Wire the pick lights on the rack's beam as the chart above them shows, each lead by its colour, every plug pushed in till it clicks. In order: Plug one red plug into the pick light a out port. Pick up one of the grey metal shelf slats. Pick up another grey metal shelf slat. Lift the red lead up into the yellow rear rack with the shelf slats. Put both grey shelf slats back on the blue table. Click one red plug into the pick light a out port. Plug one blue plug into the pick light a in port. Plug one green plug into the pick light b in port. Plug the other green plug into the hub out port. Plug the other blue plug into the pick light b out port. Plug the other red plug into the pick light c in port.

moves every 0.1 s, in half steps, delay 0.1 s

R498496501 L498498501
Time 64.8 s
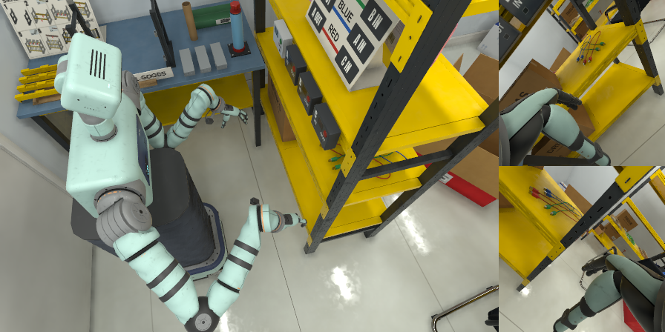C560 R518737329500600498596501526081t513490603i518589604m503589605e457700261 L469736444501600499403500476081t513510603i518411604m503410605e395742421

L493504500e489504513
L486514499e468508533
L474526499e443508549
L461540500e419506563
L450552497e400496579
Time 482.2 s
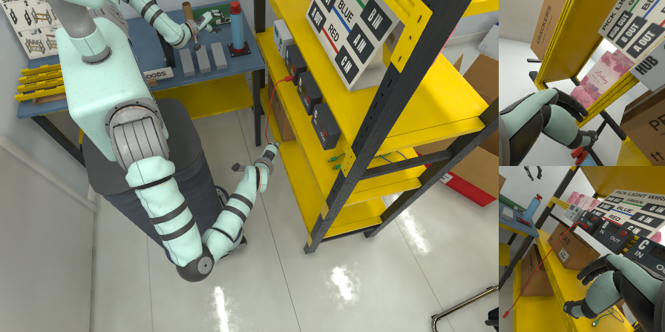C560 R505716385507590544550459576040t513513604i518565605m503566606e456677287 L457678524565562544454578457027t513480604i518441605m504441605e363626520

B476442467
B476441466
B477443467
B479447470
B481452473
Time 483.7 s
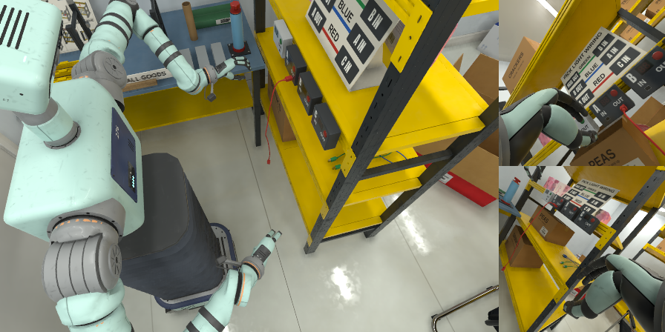C560 R502716312516590541564459565040t513513604i518565605m503566606e432677222 L482678457572562530447578467027t513480604i518441605m504441605e391626468

hold
hold
hold
L500498500
L506500490500502500500
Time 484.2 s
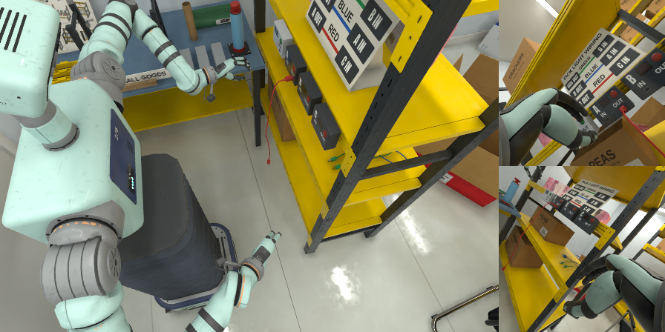C560 R502716311516590542564459565040t513513604i518565605m503566606e432677222 L482678457573562530447578467027t513480604i518441605m504441605e391626468

L515508470498504501500e509530499
L528518444495508503500e513558495
L539522424492510502500e516584488
L544520417489510502500e513604479
L541520416487508501500e505624465
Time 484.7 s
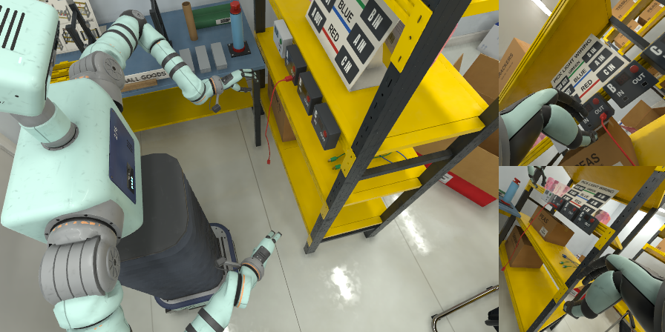C560 R502716311516590542564459565040t513513604i518565605m503566606e432677222 L490683443573564523444576467027t513480604i518441605m504441605e394638467

L537512428486504499500e495632447
L528504449485496497500e482632429
L515504478485488497500e471624415
L501508506486484499500e462608407
L490514527488480503500e459590406
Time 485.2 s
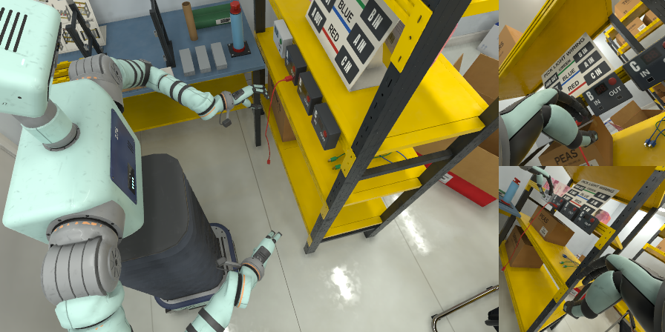C560 R502716311515590542564459565040t513513604i518565605m503566606e432677222 L498687430572567516445570454027t513480604i518441605m504441605e391673451

L481518534489480504500e464568414
L480520533493482504500e471548431
L485514525497488502500e482530453
L491506512498494501500
hold
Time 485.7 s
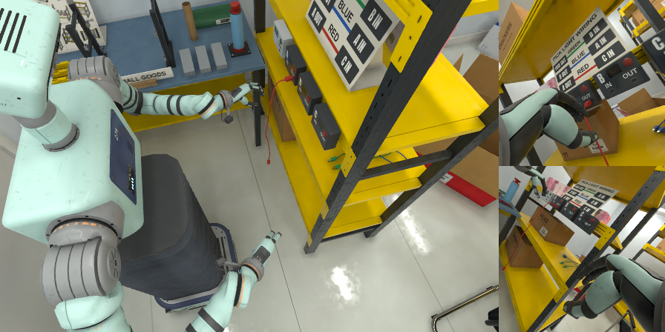C560 R502716311516590542564459565040t513513604i518565605m503566606e432678222 L493692437567571520450564441027t513480604i518441605m504441605e383690431

hold
hold
hold
L500496500
hold
L500498500
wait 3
R500502500 L500500500
R500510500e507506496 L500510500e504498523
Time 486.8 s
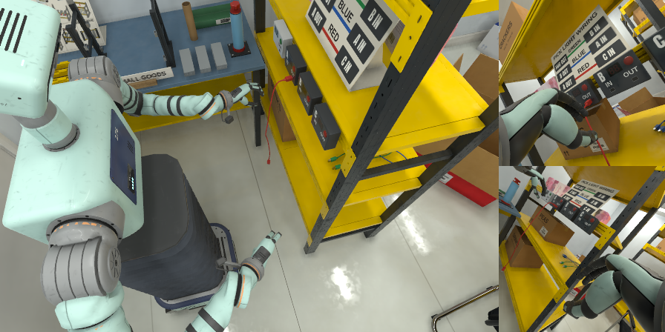C560 R502716311516590542564459565040t513513604i518565605m503566606e432678222 L493692437567571521450564441027t513480604i518441605m504441605e383690430

R498522501e509516492 L500524500e507502540
R498536501e509528492 L500536500e508516537
R500542500e510534494 L500544500e507522533
R500548500e509538495 L500548500e507524528
R500542500e505538497 L498542501e506528522
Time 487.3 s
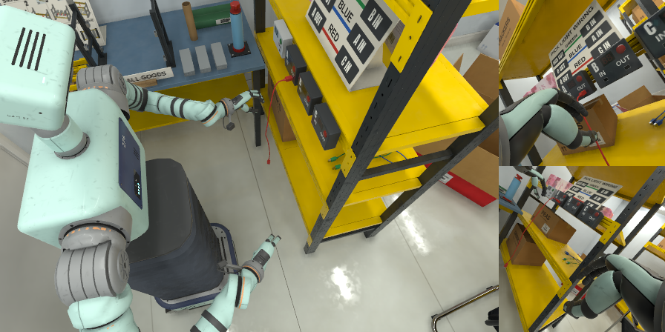C560 R502727311516590542564459565040t513513604i518565605m503566606e435683221 L494702437567571521450564441027t513480604i518441605m504441605e384693438

R499538498e505538497 L497540499e506528518
R497538499e505538497 L497538499e506530515
R498538501e505538497 L500538500499500503500e506532515
R500538500e503538498 L500538500e508532514
R499538498e503538498 L498536501500500500500e505530513
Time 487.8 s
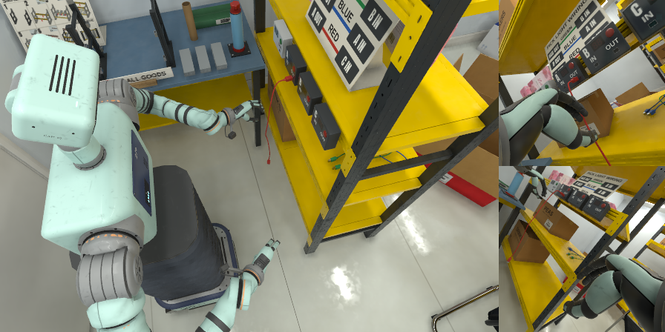C560 R502739311516590542564459565040t513513604i518565605m503566606e436694220 L494715437566572521450563441027t513480604i518441605m504441605e386701443

R497536499e503538498 L498534501e505530513
R498534501e503538498 L499534498e506530515
R500534500e505538497 L499536498e507530512
R499536498e505536497 L498536501e505530513
R497536499e503538498 L498534501e506530515
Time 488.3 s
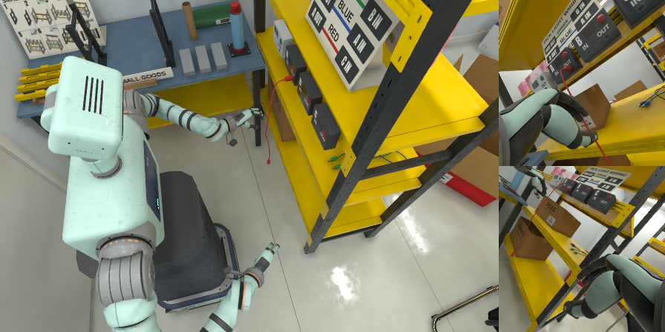C560 R502750311515590542564459565040t513513604i518565605m503566606e437705219 L494726437566572521450563441027t513480604i518441605m504441605e388710446

R498532501e503538498 L497532499e509528516
R498522501e504534495 L497524499e510526517
R500510500e504522495 L499510498e510514517
L500498500501500497500
L497496499
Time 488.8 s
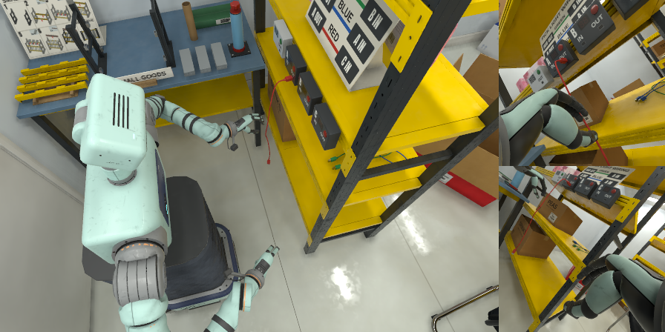C560 R502757311515590542564459565040t513513604i518565605m503566606e438714218 L494732437567572521450563441027t513480604i518441605m504441605e390717451

L496500500500500500500
L497500499
hold
B502500500
B510498498
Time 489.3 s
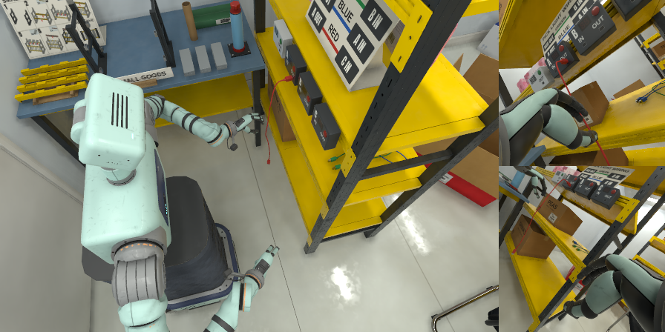C560 R502757311516590542564459565040t513513604i518565605m503566606e438714218 L494732437567571521450564441027t513480604i518441605m504441605e390716451

B522496495
B534495493
R509504499 B545493491
B554491489
B558491489
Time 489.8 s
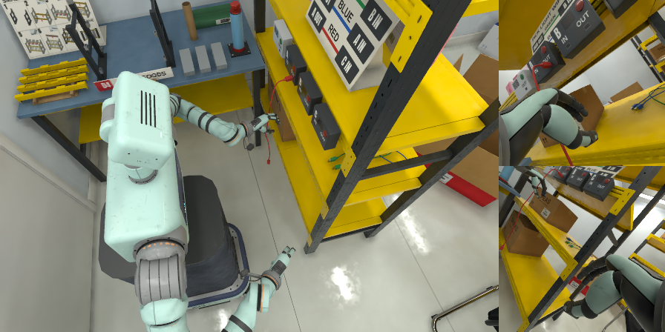C560 R519756310517590541565459563040t513513604i518565605m503566606e451714219 L514732437568571519449564442027t513480604i518441605m504441605e407716452

B560490488
B559490488
B555491489
B547493490
B538494492
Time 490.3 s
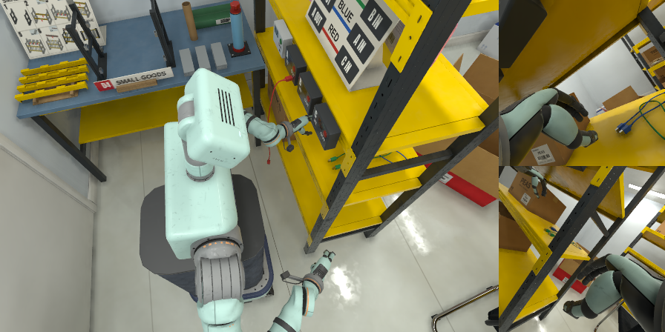C560 R551757307518590540568459560040t513513604i518565605m503566606e478713219 L551733434568572516446564445027t513480604i518441605m504441605e445716454

B527496495
B513498498
hold
hold
hold
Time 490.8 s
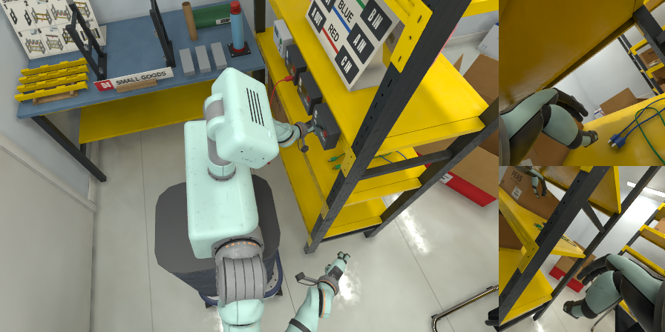C560 R559757306519590540569459560040t513513604i518565605m503566606e487713218 L561732432568571515446564446027t513480604i518441605m504441605e459716455

hold
hold
hold
hold
hold
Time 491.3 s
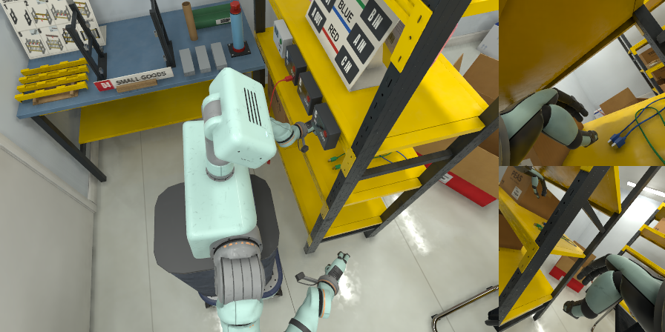C560 R559757306519590540569459560040t513513604i518565605m503566606e488714219 L562733432568571515445564445027t513480604i518441605m504441605e459716454

hold
hold
Le491516484
Le475538461
L497496499e469550444
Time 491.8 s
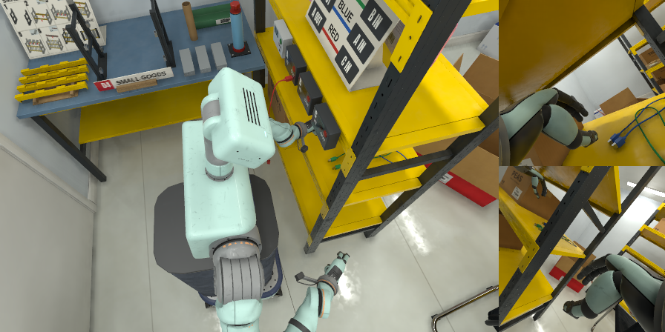C560 R559757306519590540569459560040t513513604i518565605m503566606e488714219 L562733433568571515445564446027t513480604i518441605m504441605e458718453

Le472552435
Le474548432
Le482532450
L498498501
hold
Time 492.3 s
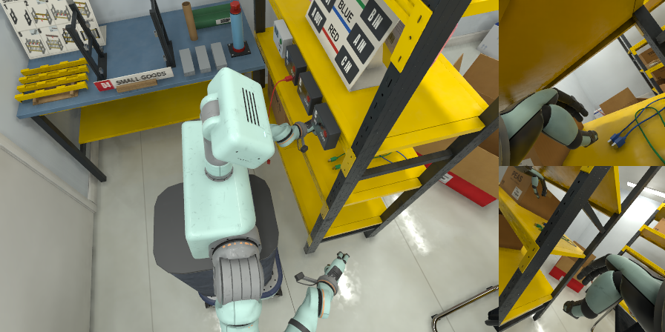C560 R559757306519590540569459560040t513513604i518565605m503566606e488713219 L561733432568572515445563445027t513480604i518441605m504441605e451730438

hold
hold
L503504501499498503500
L508512502500498507500
L515518503501496513500
L522526506500494516500
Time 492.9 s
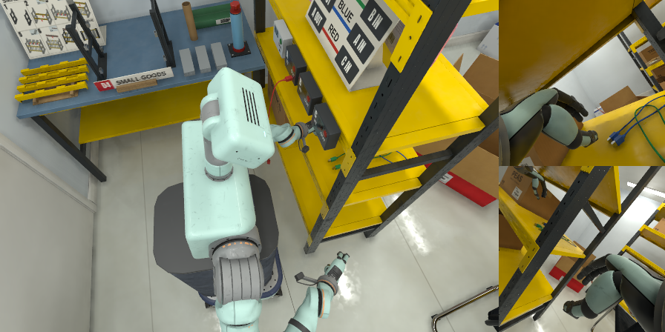C560 R559757306519590540569459560040t513513604i518565605m503566606e488713219 L562734433566573516444562445027t513480604i518441605m504441605e453730437

L525532506499492522500
L526532505498490524500
L526530505500490523500e551510489
L525528506500492523500
L526526508498492524500
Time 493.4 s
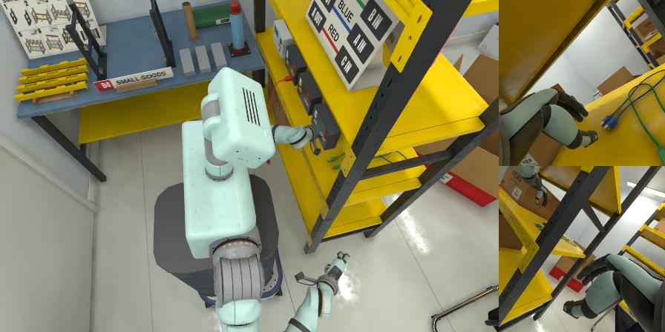C560 R559757306519590540569459560040t513513604i518565605m503566606e488714219 L569744435549585520438550440027t513480604i518441605m504441605e466732436

L527520510498490524500
L527516510501490525500
L526512508501490525500
L525510506500492523500
L523510507500492523500
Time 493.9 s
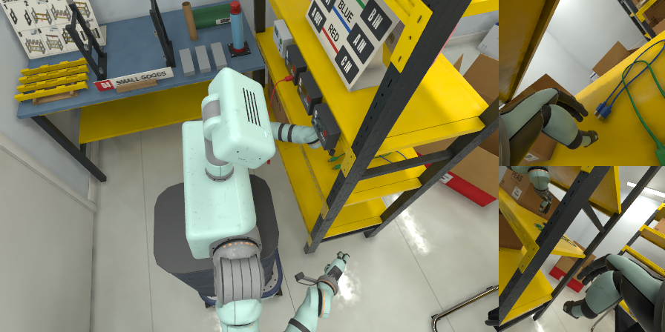C560 R559757306519590540569459560040t513513604i518565605m503566606e488714219 L576750437525594523433534434027t513480604i518441605m504441605e482731435

L521510508498490524500
L522508510498490524500
L519502510500492521500
L516500507500494516500
L510498506498496513500
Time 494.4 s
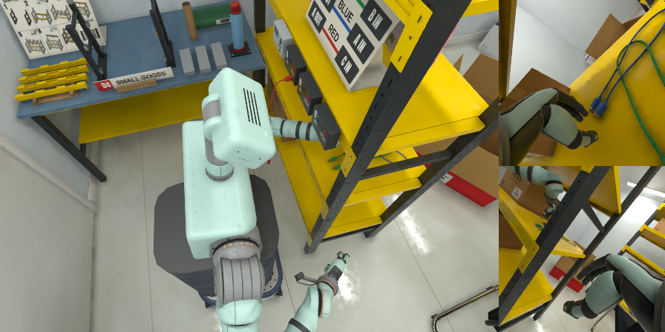C560 R559757306519590540569459560040t513513604i518565605m503566606e488714219 L582754439502597524433519428027t513480604i518441605m504441605e496726433

L506496503499496510500
hold
hold
hold
L502498503499500503500
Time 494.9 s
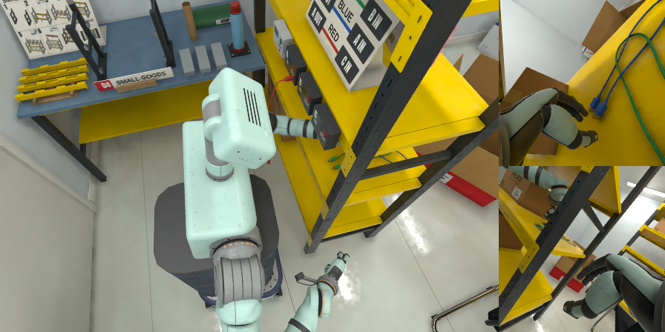C560 R559757306519590540569459559040t513513604i518565605m503566606e488714219 L584754440494597523434513426027t513480604i518441605m504441605e501724433

L507502505500498507500
L515506505500496512500
L520508507501496513500
L524508509501496513500
L524510509501496513500
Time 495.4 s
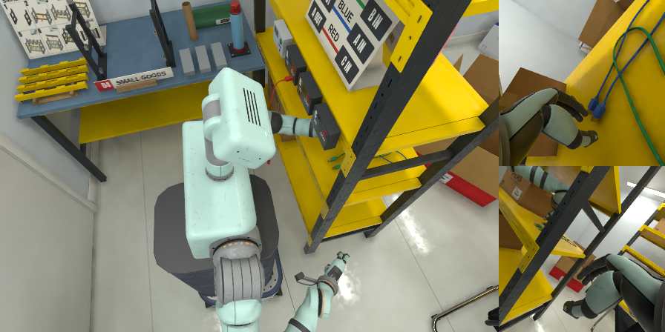C560 R559757306519590540569459560040t513513604i518565605m503566606e488714219 L587755441485596523435508424027t513480604i518441605m504441605e507722430

L521510508500496512500
L521510508498498508500
L518508508499498505500
L513504506
L505502501500500500500
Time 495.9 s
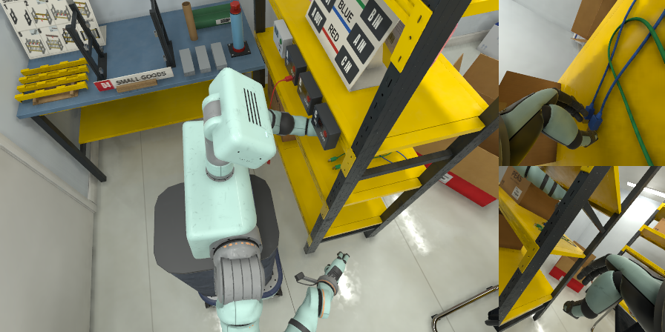C560 R559757306519590540569459559040t513513604i518565605m503566606e488714219 L594759444474594522437501422027t513480604i518441605m504441605e517717425

L500498500
hold
hold
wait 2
L497504502
L495508503501498502500
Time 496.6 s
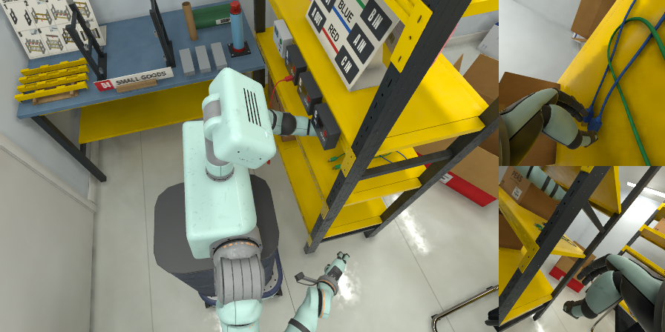C560 R559757306519590540569459559040t513513604i518565605m503566606e488714219 L595759444474594522437501422027t513480604i518441605m504441605e518716424

L497508502
L497508502
L498508504
L499508505
L500506507
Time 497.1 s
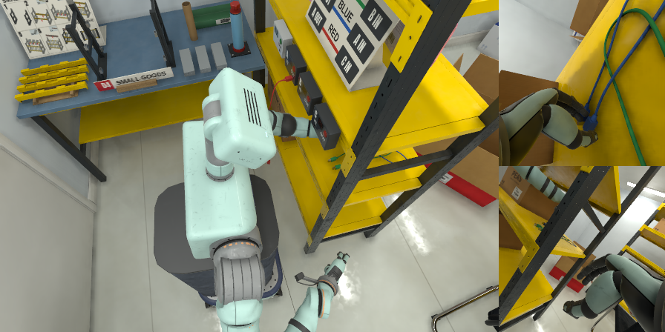C560 R559757306519590540569459559040t513513604i518565605m503566606e488714219 L594763445473594522438500422027t513480604i518441605m504441605e518716423

L501504506
L500504504
L500504504
L498502501
L495500499
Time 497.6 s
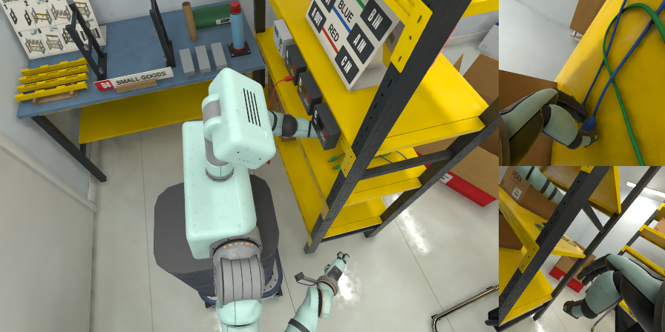C560 R559757306519590540569459559040t513513604i518565605m503566606e488714219 L595764446473594522438501422026t513480604i518441605m503443604e519716422

L495500499m500497501
hold
Lm500498501
hold
Lt500498500i500502500m500501500
L498502501t500495499
Lt501490498i500505499m500503499
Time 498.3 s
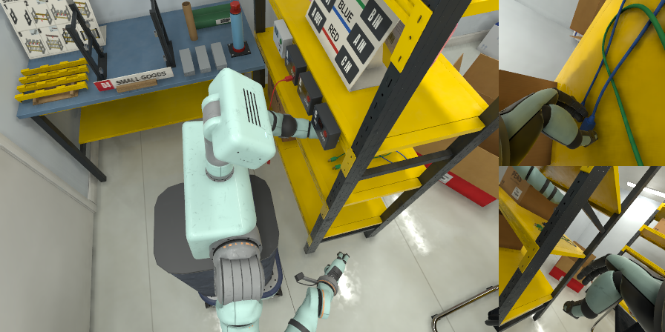C560 R559757306519590540569459559040t513513604i518565605m503566606e488714219 L595764445473594523438501422025t513479604i518442605m503442605e518717422

L497502499t501485496i500509498m501505499
Lt501484495i500510497m501506498
Lt501488496i500508498m501505499
Li499509497
Lt501489496
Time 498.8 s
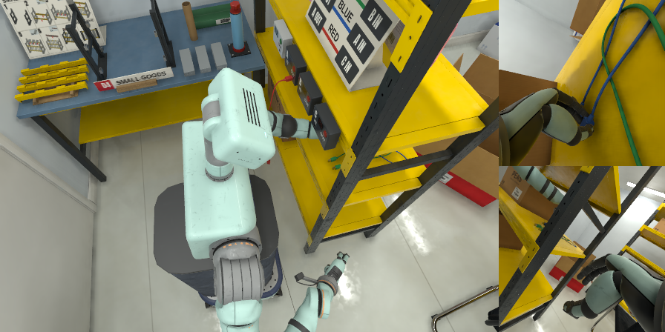C560 R559757306519590540569459559040t513513604i518565605m503566606e488714219 L595764445473594523438501422010t513469602i518448604m503447604e519717422

Lt501488496i499509497m500504499
hold
Lt501487495i500510497
hold
hold
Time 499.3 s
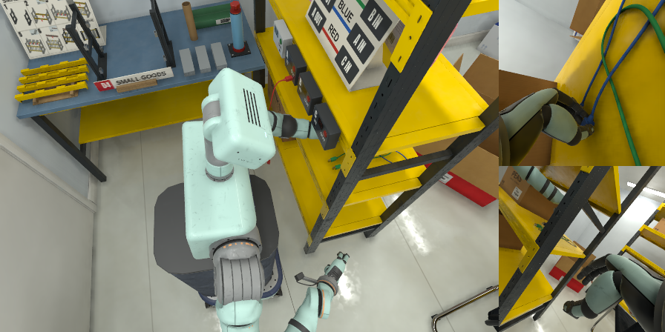C560 R559757306519590540569459559040t513513604i518565605m503566606e488714219 L595765445473594522438501422009t513470603i517448604m503448604e519717422

L497492502
L492484502
L490476506500500496500t501489497i500508498
L487472510500500493500t501492498i500507498m500502500
L486472515501500486500
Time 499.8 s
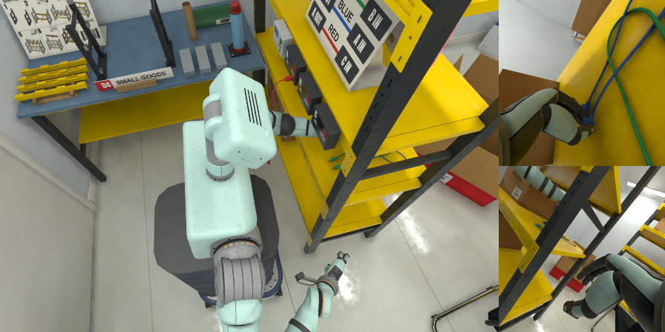C560 R559757306519590540569459560040t513513604i518565605m503566606e488714219 L593761446475594522438502422010t513470603i517448605m503447604e517717424

L484476521501502478500
L483478526503504477500t501488496i500509497m500504499
L482480529503502477500t501486495i500510497m500505499
L483482531502502476500t501485494i499511496m500506498
L481482532502504476500i499511496
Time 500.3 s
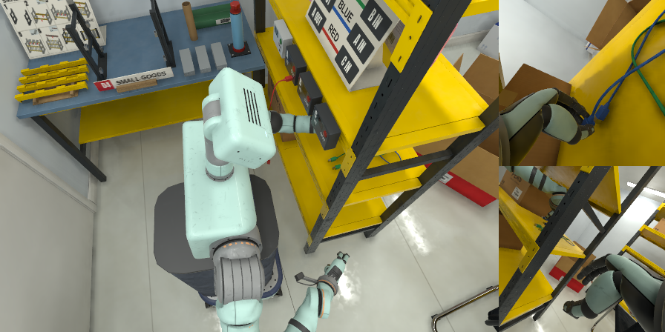C560 R559757306519590540569459560040t513513604i518565605m503566606e488713219 L590756452495597524438516423009t514470603i518448605m503448605e506722431

L481484532503504477500t501487495i499510497m501504498
L481486532504502475500t501489496i500509497
L481488532504502475500t501490497i500507498m501503499
L482490529503502477500t501488496i500509497
L483490526510498485500t501490497i500507498m500503499
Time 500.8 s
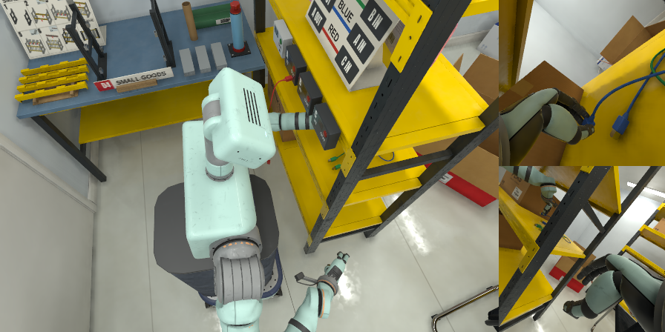C560 R559757306519590540569459560040t513513604i518565605m503566606e488714219 L586752461518595527441532426010t514470604i517448605m504448605e492727436

L484490528519494493500
L484492528521492497500
L484492528522490499500
L484492528523490500500
L484492528522490499500
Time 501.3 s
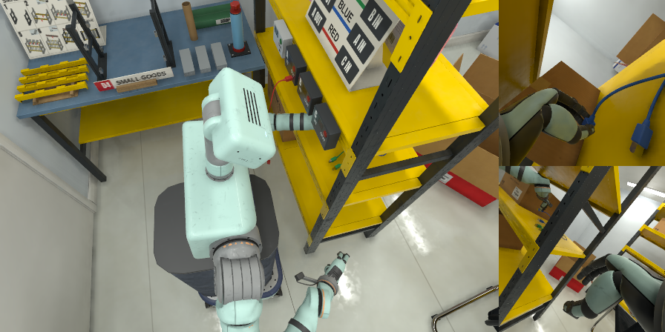C560 R559757306519590540569459560040t513513604i518565605m503566606e488714219 L582750470521587544448548429010t514470604i518448605m504448605e487728437

L482492529522490499500
L481492527522488499500
L482492524523488500500
L483494522523490500500
L483494519522490499500
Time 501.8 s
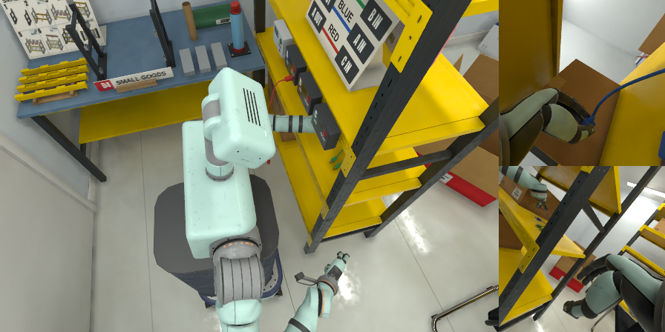C560 R559757306519590540569459560040t513513604i518565605m503566606e488714219 L577748477516575564455563437010t514470604i518448605m504448605e486728437

L482492517522490499500
L483490515522490499500
L484490509521490500500
L484486505520492502500
L484482500518496503500
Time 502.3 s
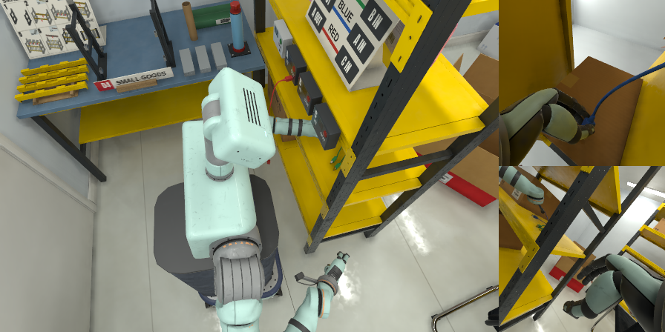C560 R559757306519590540569459560040t513513604i518565605m503566606e488714219 L572745481510560579461576447010t514470604i518448605m504448605e486729436

L478476499516496504500
L477468500516496504500
L474462499515498503500t501489496i499508497
L472458496516498504500t502487495i499509497m500504499e479498512
L470454497516496504500t502485494i499510496m500505498
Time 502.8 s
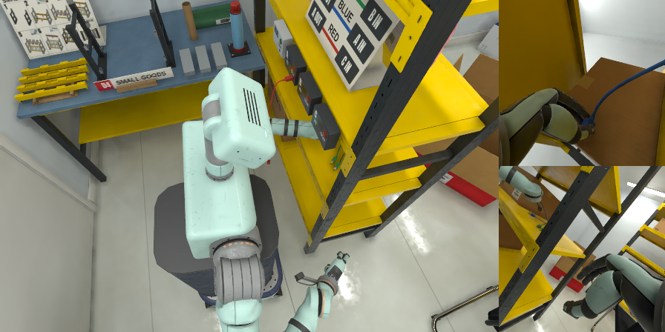C560 R559757306519590540569459560040t513513604i518565605m503566606e488714219 L566737481506548588459581459010t514470604i517448605m504448605e482730437

L470452497516496504500t502484494
L472452496515498503500i500512496m500506498
L475458494513498502500t502484494
L481466495511498503500
L487476498508498502500
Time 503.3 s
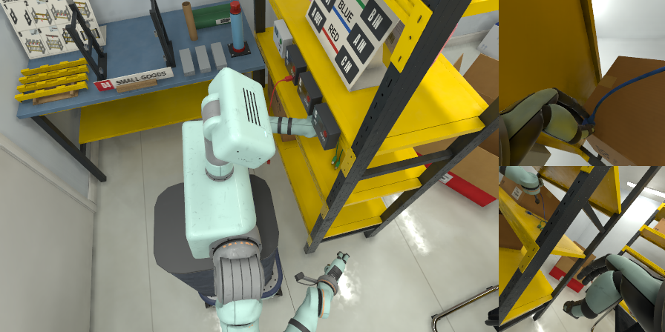C560 R559757306519590540569459560040t513513604i518565605m503566606e488714219 L559724479502535593457585469009t514470604i518449605m503448605e476730439

L493488500t501486495i499509497m500504499
L496496500t501488496i500508498
Lt501489496m500503498
Li500508497
hold
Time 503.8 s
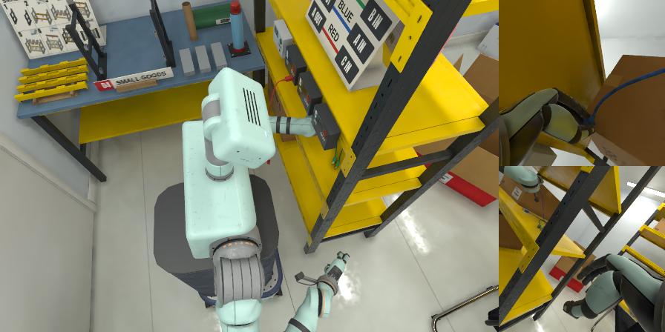C560 R559757306519590540569459560040t513513604i518565605m503566606e488714219 L558722479501533594457585471009t514470604i518449605m503448605e474730439

hold
hold
hold
hold
hold
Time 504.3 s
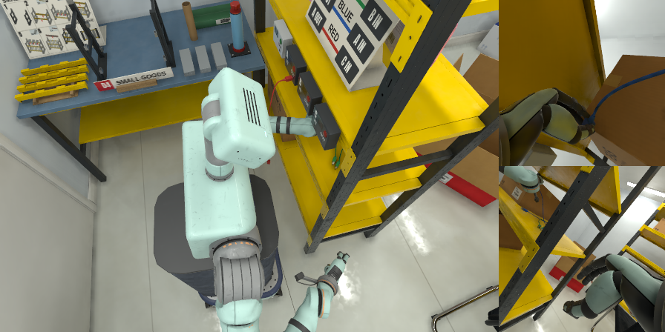C560 R559757306519590540569459560040t513513604i518565605m503566606e488714219 L558722479501533594457585471010t514470604i518449605m503448605e475730439

hold
hold
hold
hold
hold
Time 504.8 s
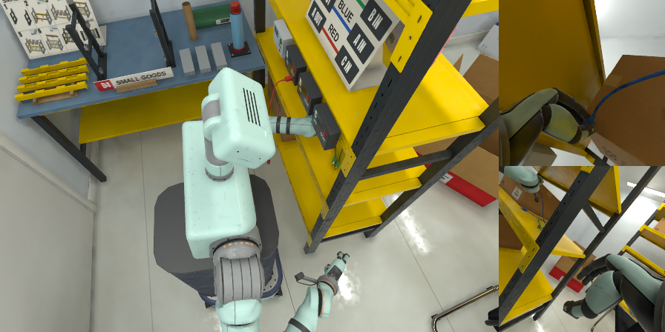C560 R559757306519590540569459560040t513513604i518565605m503566606e488714219 L558722479501533594457585471010t514470604i518449605m503448605e475730439

hold
hold
hold
hold
hold
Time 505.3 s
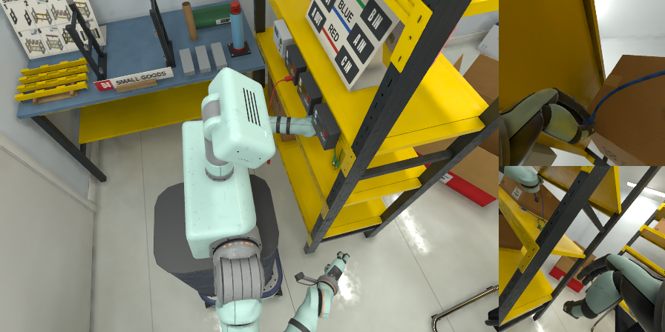C560 R559757306519590540569459560040t513513604i518565605m503566606e488714219 L558722479501533594457585471010t514470604i518449605m503448605e475730439

hold
hold
hold
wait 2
L496496493499504498500
L494498485498508497500
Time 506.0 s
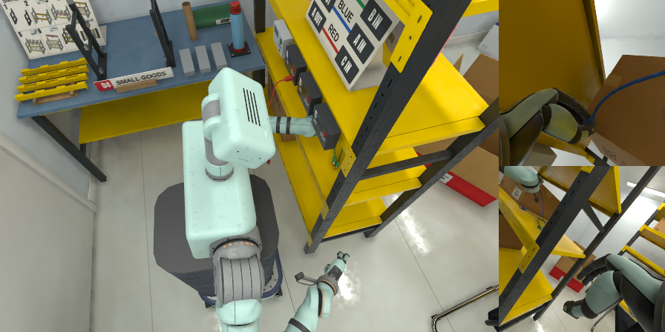C560 R559757306519590540569459560040t513513604i518565605m503566606e488714219 L558722479501533594457585471010t514470604i518449605m503448605e475730439

L493500481495512496500
L493500476494516494500
L489498469493520492500
L487498466492524491500
L486500469492524491500e463482524
